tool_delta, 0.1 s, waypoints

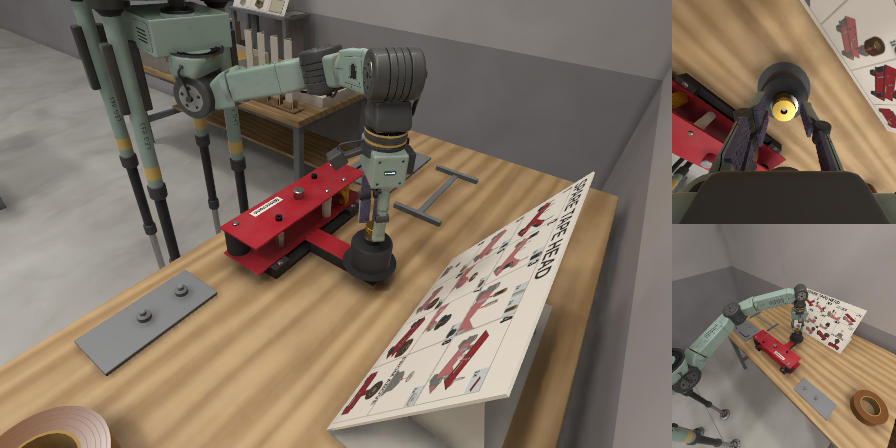R 87 394 522, 1 100 0, 16 0 -99, 42. Base. Camera 522, 3 61 79, 100 -5 0

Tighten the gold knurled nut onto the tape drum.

R500501500500500477500
